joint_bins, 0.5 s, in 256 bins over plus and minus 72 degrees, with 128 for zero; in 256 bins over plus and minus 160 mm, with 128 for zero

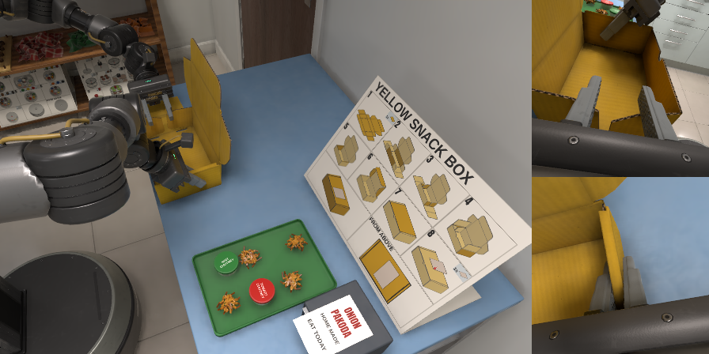R joints 92 17 -114 102 -62 -37 -10, 601 -121 839, 57 2 -82, 4 -100 0, 8. L joints 67 41 -93 85 -15 38 -125, 561 97 873, 1 -96 -27, -100 -1 0, 44. Torso joints 692. Base. Camera 540 -703 1528, 24 59 -77, 93 -37 0

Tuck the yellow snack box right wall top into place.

127 128 127 126 129 128 126 20 128 128 128 127 128 128 128 101 128 128 128 128
